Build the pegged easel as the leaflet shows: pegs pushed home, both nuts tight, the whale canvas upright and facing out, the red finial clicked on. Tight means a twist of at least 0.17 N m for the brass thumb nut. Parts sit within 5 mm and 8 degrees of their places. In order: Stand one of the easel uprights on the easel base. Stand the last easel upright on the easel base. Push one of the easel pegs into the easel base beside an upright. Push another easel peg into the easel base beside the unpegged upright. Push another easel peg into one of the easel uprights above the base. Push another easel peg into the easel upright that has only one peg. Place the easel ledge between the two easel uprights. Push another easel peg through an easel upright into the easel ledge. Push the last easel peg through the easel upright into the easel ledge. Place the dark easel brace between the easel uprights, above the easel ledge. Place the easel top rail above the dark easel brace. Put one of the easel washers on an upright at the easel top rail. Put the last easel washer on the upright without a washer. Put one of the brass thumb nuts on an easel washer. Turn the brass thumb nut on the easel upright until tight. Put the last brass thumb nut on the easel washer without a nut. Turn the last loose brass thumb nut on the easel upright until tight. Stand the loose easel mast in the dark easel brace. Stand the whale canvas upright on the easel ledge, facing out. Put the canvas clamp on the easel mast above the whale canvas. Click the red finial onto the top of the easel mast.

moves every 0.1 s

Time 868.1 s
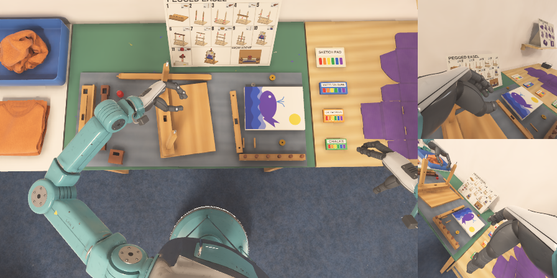C579 R609695265482598501469493595096t515488623i521606624m504606625e634685184 L480713319572568487480502402021t515471624i524435625m506435625e391701248

R507551485502483500500 L550500475502508515500
R506551483502483499500 L550506476503508514500
R505550481501483498500 L549512476503507514500
R504549479501483497500 L547517475503507514500
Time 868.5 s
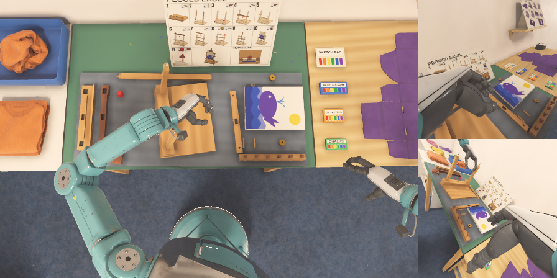C579 R611716258484599499446492584096t515488623i521606624m504606625e635694174 L500717308554582483470501405021t515471624i524435625m506435625e405707260

R503548478501483496500 L545521475504507514500
R501547475501483496500 L543526476504506514500
R500546472502483495500 L541530477505506514500
R499545470502483494500 L538533477505506513500
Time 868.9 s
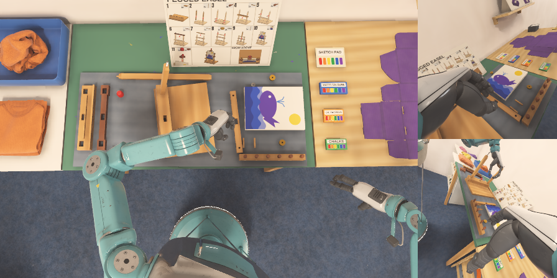C579 R612736247491600499427494568096t515488623i521606624m504606625e635699165 L516728298535593485461500408021t515471624i524435625m506435625e422712268

R499543469502483494500 L535536476505505513500
R500538472501485494500 L532539477506505513500
R502532477501488494500 L530542479506505513500
R502521484501492496500 L526545480506504513500e533514499
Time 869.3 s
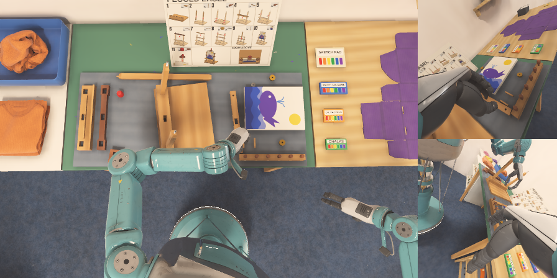C579 R612751236499600500415500552096t515488623i521606624m504606625e634700157 L529745289516598491455499411021t515471624i524435625m506435625e438718269

R501510492 L522547482507504512500e530514496
L517544486507504511500e524514494
L511538490505503509500e518512493
L506526495504502506500
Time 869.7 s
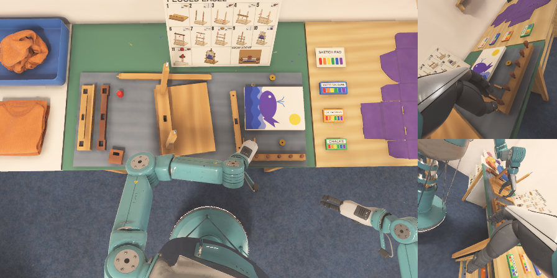C579 R612752235500600500414500551096t515488623i521606624m504606625e634700155 L534761285502600499451500413021t515471624i524435625m506435625e448724267

L502512498
hold
hold
L500500500
L500501500
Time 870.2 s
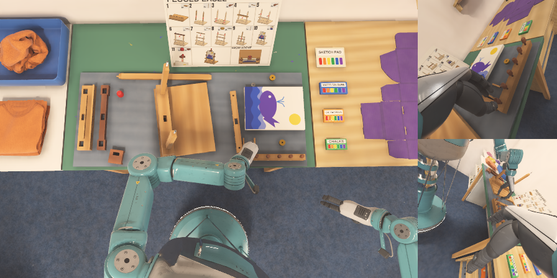C579 R612752235500600500414500551096t515488623i521606624m504606625e634700156 L535764284500600500450500413021t515471624i524435625m506435625e449725266

L500507500
L499513501
L499516500499500500500
L500515500
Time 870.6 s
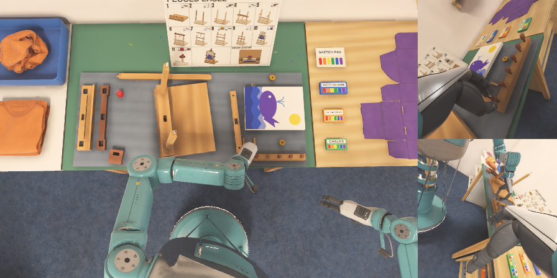C579 R612752235500600500414500551096t515488623i521606624m504606625e634700156 L535769284500600500450500413021t515471624i524435625m506435625e449726265

L500509500
L500503500
hold
Lt500498500i500503500m500502500
Lt500496500i500505500m500504500
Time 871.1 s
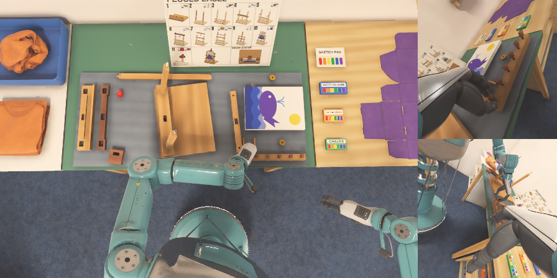C579 R612752235500600500414500551096t515488623i521606624m504606625e634700156 L535771284500600500450500413021t515471624i524435625m506435625e449727264

Lm500504500
Lt500496500i500505500m500504500
Lt500497500i500505500m500504500
Lt500497500i500505500m500504500
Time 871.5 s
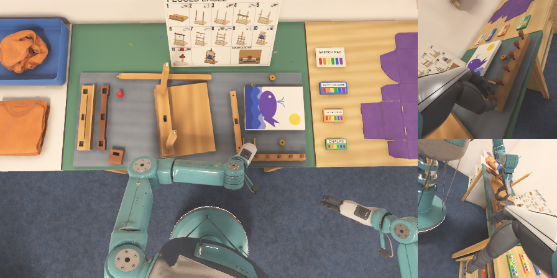C579 R612752235500600500414500551096t515488623i521606624m504606625e634700156 L535771284500600500450500413011t515466624i524442626m506440625e449727264

Lt500497500i500506500m500505500
Lt500501500i499506500m500505500
Lt500498499i499502499m500500499
Lt500493498i499502498m500501498
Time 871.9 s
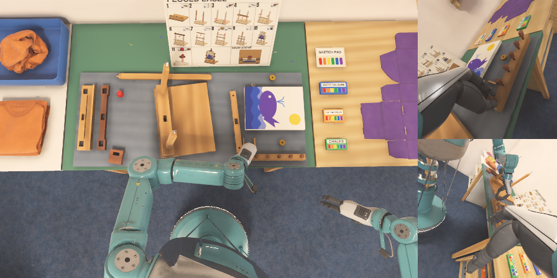C579 R612752235500600500414500551096t515488623i521606624m504606625e634700156 L535771284500600500450500413008t515467625i524446626m506444626e449727264

Lt501488497i499502498m500502498
Lt501492498i499502499m500502499
Lt501494498i499503499
Lm500503499
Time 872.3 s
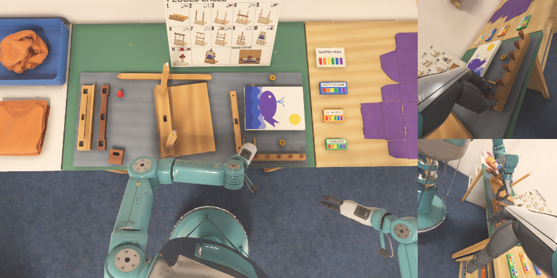C579 R612752235500600500414500551096t515488623i521606624m504606625e634700156 L535771284500600500450500413006t515464624i524444625m506442625e449727264

hold
hold
L500489500i499504499
L499476501
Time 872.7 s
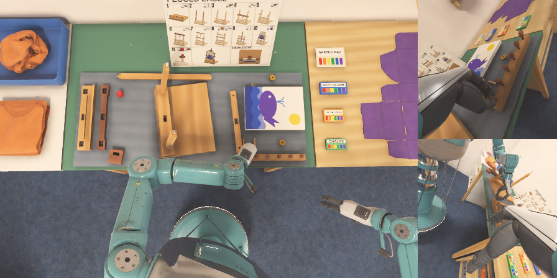C579 R612752235500600500414500551096t515488623i521606624m504606625e634700156 L534770284500600500450500413006t515464624i524444625m506442625e449727265

L497465503499499498500t501494498
L493459505496498496500t501493498i499504498e494483511
L487454509492496493500m500504498e486481512
L481453513489494491500e479483509
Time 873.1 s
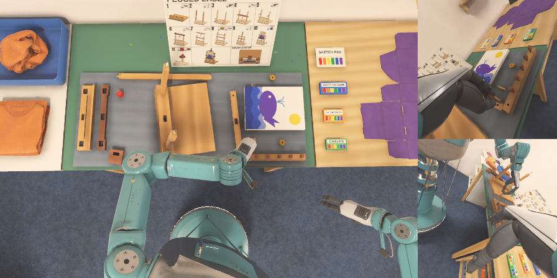C579 R612752235500600500414500551096t515488623i521606624m504606625e634700156 L532753286506600494453498412006t515464624i524445625m506442625e445721269

L475456515487493489500t501492497i499505498e472485506
L470457517487492488500t501492498
L466461519488492488500
L462464521489492488500
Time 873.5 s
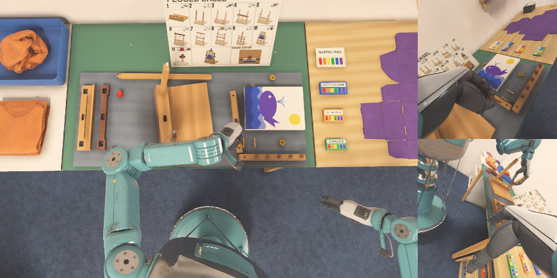C579 R612752235500600500414500551096t515488623i521606624m504606625e634700156 L521735293524595479462489408006t515464624i524445625m507442625e432715270

L459469522489491489500
L456473523489491489500
L453479523490491488500
L451484523491491488500
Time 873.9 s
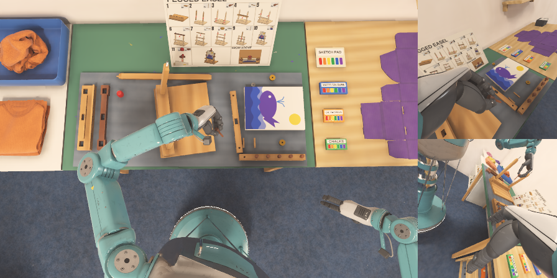C579 R612752235500600500414500551096t515488623i521606624m504606625e634700156 L503723302542585469471480406006t515464624i524445625m507442625e416710266

L450489524491490488500
L449494524492490489500
L449500524493490489500
L449505524493489489500
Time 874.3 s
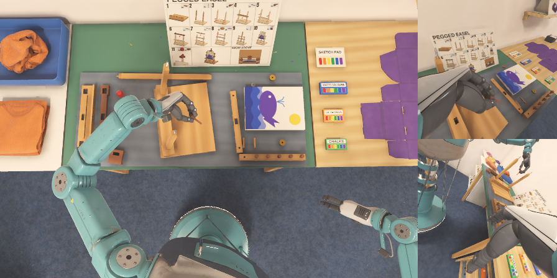C579 R612752235500600500414500551096t515488623i521606624m504606625e634700156 L483719312560573467480473406006t515464624i524445625m507442625e401707256

L449510524493489489500
L450515523494489489500
L452520522494489489500
L454524522494488489500
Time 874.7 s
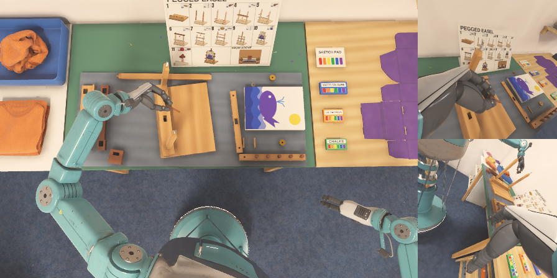C579 R612752235500600500414500551096t515488623i521606624m504606625e634700156 L462724322576558472490467406006t515464624i524445625m507442625e393706248

L456528522495488489500
L458532521496487490500
L461535520496487490500
L464538519496487490500
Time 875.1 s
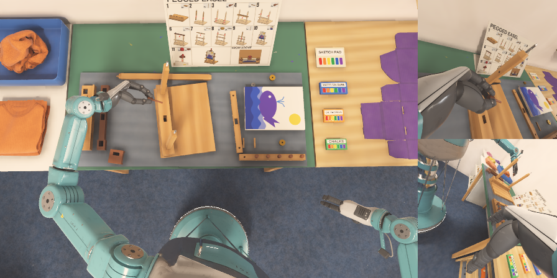C579 R612752235500600500414500551096t515488623i521606624m504606625e634700156 L445737331588543483502461408006t515464624i524445625m507442625e393712245

L467541519496487490500
L471543519497486490500
L476546518497485491500
L482548517497485491500
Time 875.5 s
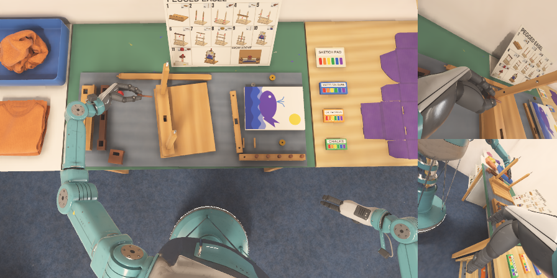C579 R612752235500600500414500551096t515488623i521606624m504606625e634700156 L434751338595531497511456411006t515464624i524445625m507442625e401721247

L492543514497487492500
L500534511498490494500
L502519507499494497500
hold
